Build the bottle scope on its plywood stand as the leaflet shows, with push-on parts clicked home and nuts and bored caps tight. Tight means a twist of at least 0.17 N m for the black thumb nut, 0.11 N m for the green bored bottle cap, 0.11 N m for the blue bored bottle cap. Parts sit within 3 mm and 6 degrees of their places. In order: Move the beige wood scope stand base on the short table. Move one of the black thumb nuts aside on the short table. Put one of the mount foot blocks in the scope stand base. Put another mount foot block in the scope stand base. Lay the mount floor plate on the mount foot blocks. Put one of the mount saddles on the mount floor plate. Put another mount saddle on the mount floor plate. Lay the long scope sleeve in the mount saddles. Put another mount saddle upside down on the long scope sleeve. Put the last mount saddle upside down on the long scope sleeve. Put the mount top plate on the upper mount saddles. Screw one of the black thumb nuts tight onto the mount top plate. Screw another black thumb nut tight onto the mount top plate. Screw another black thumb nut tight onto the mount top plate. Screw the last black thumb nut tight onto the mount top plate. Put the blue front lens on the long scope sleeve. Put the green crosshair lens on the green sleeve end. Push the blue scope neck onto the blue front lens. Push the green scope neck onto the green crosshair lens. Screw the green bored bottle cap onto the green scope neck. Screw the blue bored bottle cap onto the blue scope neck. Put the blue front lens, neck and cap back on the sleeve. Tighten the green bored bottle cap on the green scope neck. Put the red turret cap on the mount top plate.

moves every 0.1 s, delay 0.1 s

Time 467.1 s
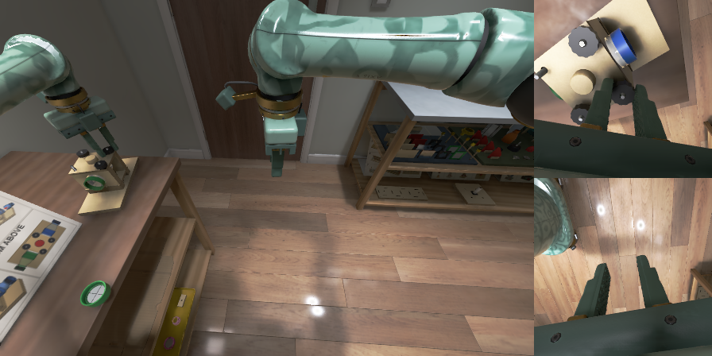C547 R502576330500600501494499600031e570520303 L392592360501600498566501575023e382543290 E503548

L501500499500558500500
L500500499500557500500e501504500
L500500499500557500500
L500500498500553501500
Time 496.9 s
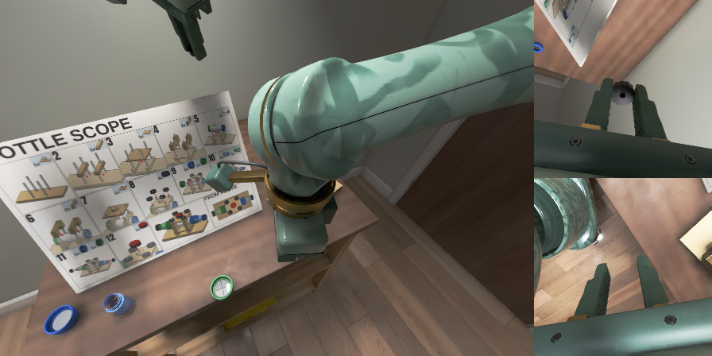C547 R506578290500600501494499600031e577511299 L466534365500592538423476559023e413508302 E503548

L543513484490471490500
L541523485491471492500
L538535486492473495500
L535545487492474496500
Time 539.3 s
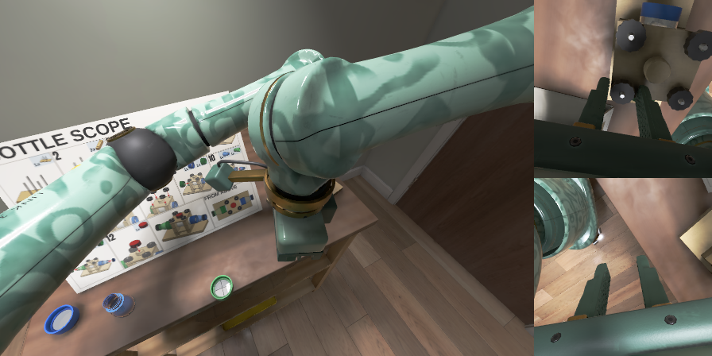C547 R506578290500600500494500600031e577512299 L515592344500600500552500415031e452552310 E503548

L507463499505500493500
L512450498510500486500
L516441497515500481500
L519436497518500477500
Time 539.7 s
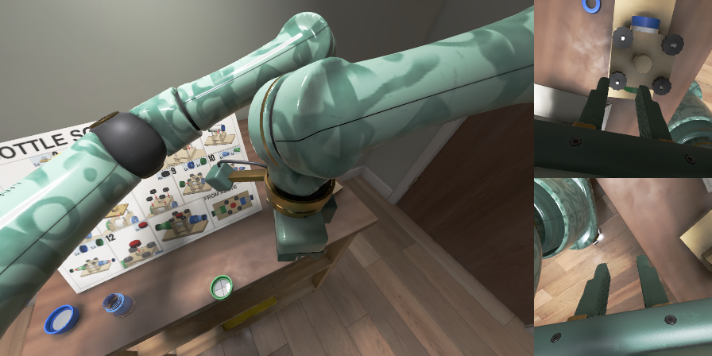C547 R506579290500600500494500600031e577512299 L519574343514598511552502415031e447544312 E503548

L520434497519500474500
L520431497520500473500e491504501
L518433497519500475500e499504500
L517439496516500479500
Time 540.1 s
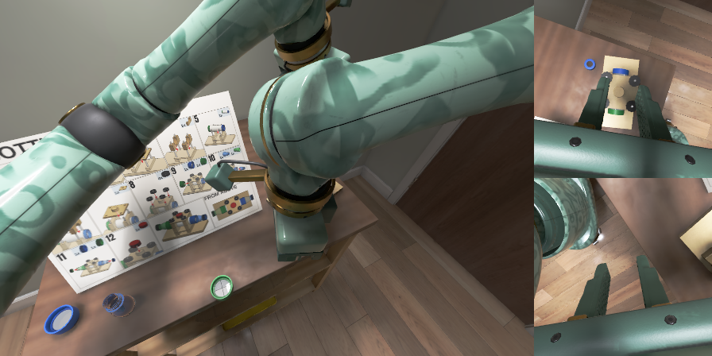C547 R506578290500600500494500600031e577512299 L526548343545582534554506416031e443544313 E503548

L512454497511500485500
L508470498507500490500
L504486499504500494500
L502496499
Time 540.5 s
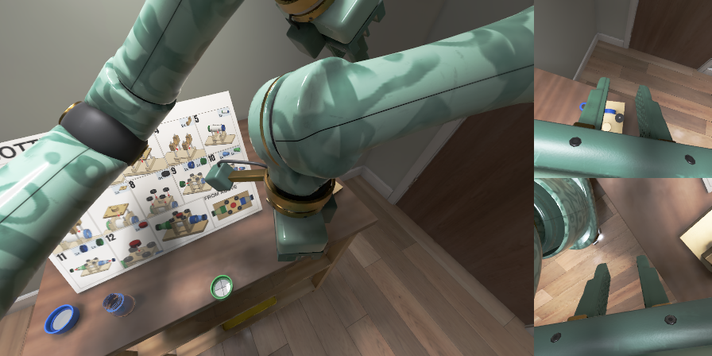C547 R506578290500600500494500600031e577512299 L532527341563562548556508417031e444543312 E503548

hold
hold
B500500501
B497503511
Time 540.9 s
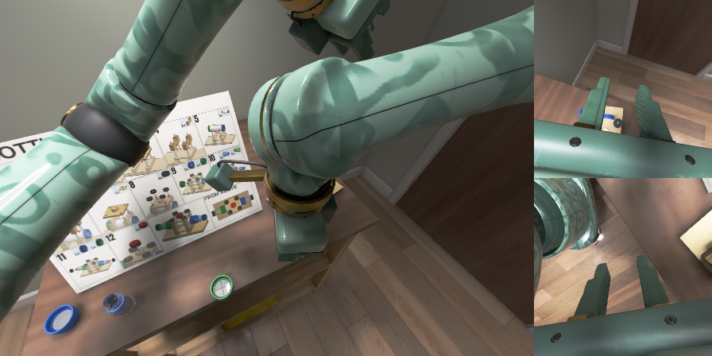C547 R506578290500600500494500600031e577512299 L532527341563561548556508417031e444543312 E503548

B492509528
B487514544
B483516554
B482517557
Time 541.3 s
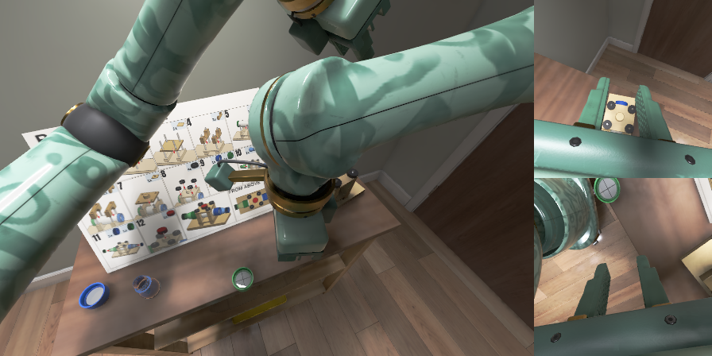C547 R506578290500600500493500600031e580512298 L532527341563561548556508417031e448543314 E503548

B484516552
B488512540
B493507523
hold
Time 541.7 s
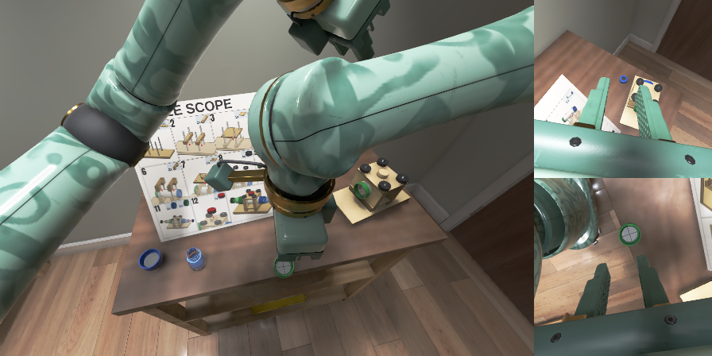C547 R506578290500600500494500600031e579512299 L532527341564560548556507417031e446543313 E503548

L503500500
hold
hold
hold
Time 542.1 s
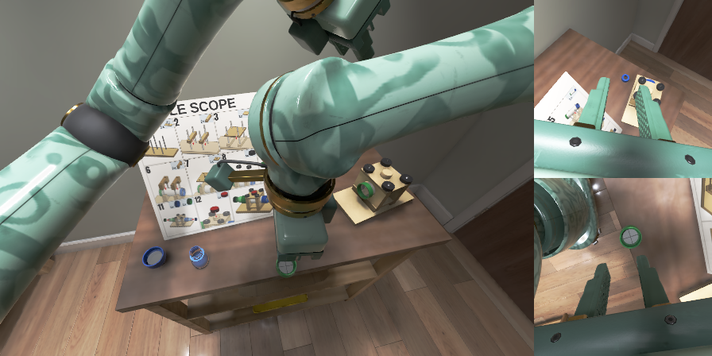C547 R506578290500600500494500600031e577512299 L532527341563561548556508417031e445543312 E503548

hold
R492504500501501503500
R481509501502503507500
R465516503503505513500
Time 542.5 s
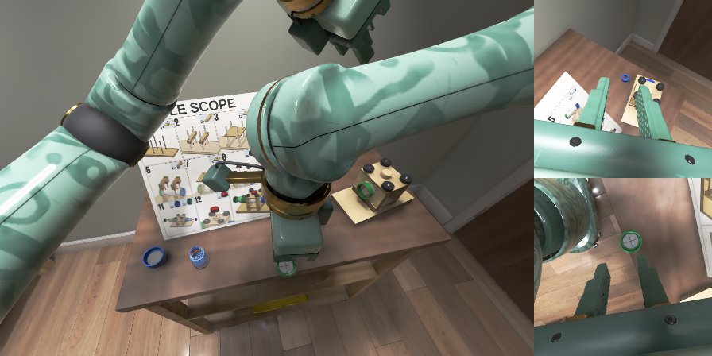C547 R502581290495600502496498600031e575514300 L532527341563561548556508417031e444543313 E503548

R451522505504507519532
R443525505504509524500
R440525505505510528513e485553511
R439525505504510530500e486564507
